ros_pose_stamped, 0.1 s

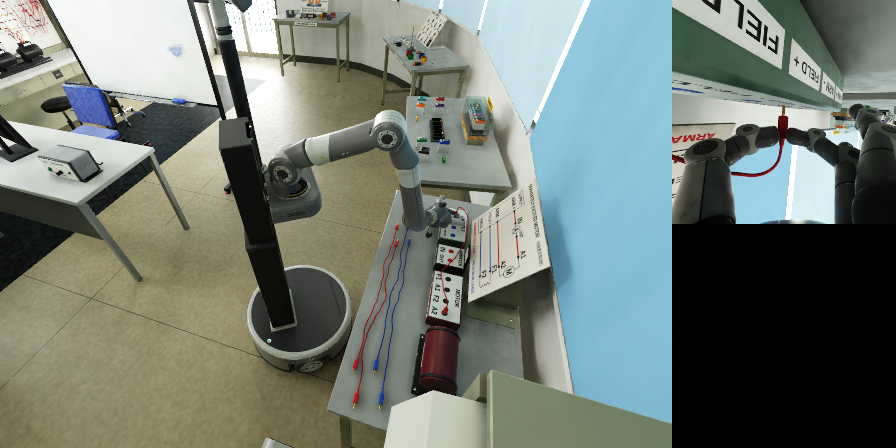R 747 -127 90, 88 28 -37, -32 95 -5, 7, tips 0 -18 157, 30 94 176, 0 12 160, -30 93 177. Base. Camera -4 -1007 1062, 16 70 -70, 97 -25 -3
pose: {position: {x: 0.7467, y: -0.1275, z: 0.0897}, orientation: {x: -0.149, y: 0.815, z: 0.073, w: 0.555}}
gripper: {position: 0.0068}
thumb: {thumb_x: 0.0000, thumb_y: -0.0179, thumb_z: 0.1574}
index: {index_x: 0.0303, index_y: 0.0936, index_z: 0.1763}
middle: {middle_x: 0.0000, middle_y: 0.0122, middle_z: 0.1601}
ring: {ring_x: -0.0303, ring_y: 0.0932, ring_z: 0.1771}
base: {forward: 0.0000, left: 0.0000, turn_left: 0.000}

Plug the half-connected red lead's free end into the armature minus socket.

pose: {position: {x: 0.7469, y: -0.1286, z: 0.0887}, orientation: {x: -0.149, y: 0.816, z: 0.073, w: 0.554}}
gripper: {position: 0.0000}
thumb: {thumb_x: 0.0000, thumb_y: -0.0116, thumb_z: 0.1541}
index: {index_x: 0.0303, index_y: 0.0938, index_z: 0.1762}
middle: {middle_x: 0.0000, middle_y: 0.0018, middle_z: 0.1546}
ring: {ring_x: -0.0303, ring_y: 0.0927, ring_z: 0.1774}
